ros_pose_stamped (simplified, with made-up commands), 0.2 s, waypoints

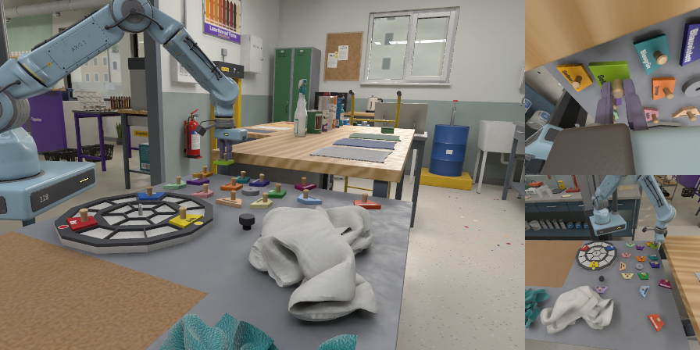R 588 246 79, 0 0 -100, 87 -50 0, 14. Base. Camera 734 -825 268, -2 97 -23, 100 3 3
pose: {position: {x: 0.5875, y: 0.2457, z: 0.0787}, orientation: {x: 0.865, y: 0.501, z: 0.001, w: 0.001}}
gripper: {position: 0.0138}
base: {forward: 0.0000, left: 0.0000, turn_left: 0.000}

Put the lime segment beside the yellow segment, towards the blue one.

pose: {position: {x: 0.5876, y: 0.2182, z: 0.0907}, orientation: {x: 0.902, y: 0.432, z: -0.002, w: -0.004}}
gripper: {position: 0.0101}
base: {forward: 0.0000, left: 0.0000, turn_left: -0.001}
